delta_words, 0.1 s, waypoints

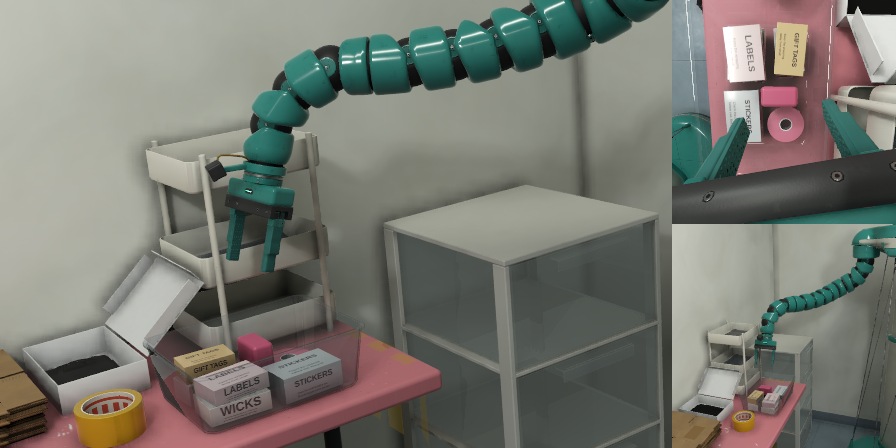R -186 470 1567, -26 95 -16, -69 -8 72, 75. Camera 679, -3 26 96, 99 10 0

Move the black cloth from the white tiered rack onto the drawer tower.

R right 5 up 36 away 8 tipaway 5 ccw 8 tipright 2
